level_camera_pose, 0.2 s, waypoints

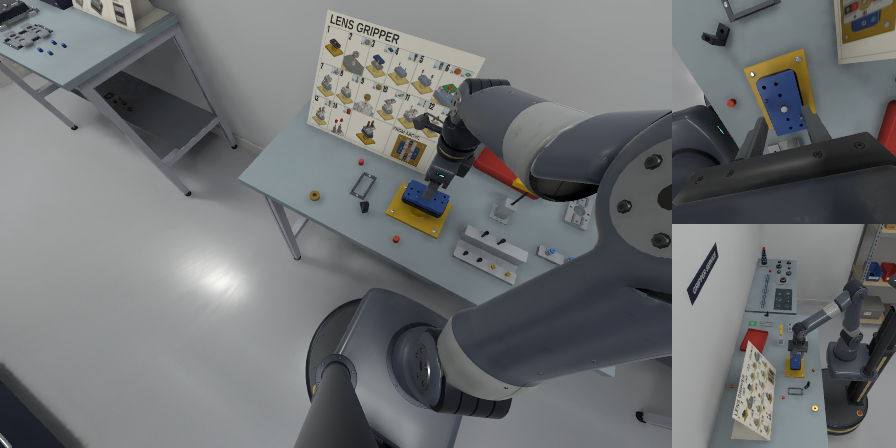R 230 495 340, 2 100 -1, 50 0 86, 50. Base. Head 30 64. Camera 611, 0 90 44, 100 0 0
R558624335502600499550500586050 B500500500 E500500

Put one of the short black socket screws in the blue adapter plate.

R563622327502600499550500586025 E499500
